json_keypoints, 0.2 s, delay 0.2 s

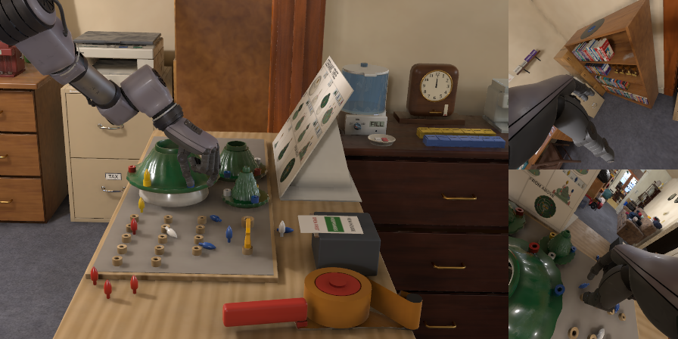R 189 -545 956, -1 -1 -100, 43 -90 1, 13, tips 15 27 124, 22 66 126, 5 44 74, -11 40 66, -27 37 59. L 488 386 1467, 0 0 -100, -100 0 0, 96, tips 15 12 123, 26 -105 124, 5 -106 125, -16 -106 122, -40 -102 103. Base. Camera -838 -1246 1439, 82 46 -34, 50 -87 3
{"right": {"points": [190.7, -543.8, 1075.9, 182.1, -530.6, 955.9, 196.1, -560.1, 956.1], "thumb": [15.0, 27.2, 124.4], "index": [22.2, 66.2, 125.8], "middle": [5.0, 43.6, 73.9], "ring": [-11.3, 40.0, 65.8], "little": [-27.0, 37.5, 59.2]}, "left": {"points": [488.0, 385.8, 1587.3, 430.3, 386.0, 1467.2, 546.3, 385.9, 1467.4], "thumb": [15.0, 12.0, 123.1], "index": [25.9, -105.4, 124.4], "middle": [5.0, -106.2, 125.3], "ring": [-16.1, -106.3, 121.7], "little": [-39.7, -102.0, 103.2]}, "base": [0.0, 0.0, 0.000]}

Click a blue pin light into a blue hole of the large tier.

{"right": {"points": [168.7, -582.3, 1066.0, 167.7, -566.8, 945.9, 165.4, -599.7, 946.2], "thumb": [15.0, 26.9, 124.5], "index": [22.6, 66.3, 125.8], "middle": [5.0, 43.6, 74.1], "ring": [-11.4, 40.0, 66.0], "little": [-27.2, 37.1, 59.0]}, "left": {"points": [488.1, 385.9, 1587.1, 430.3, 386.0, 1467.1, 546.3, 385.9, 1467.2]}, "base": [-0.1, 0.2, 0.000]}
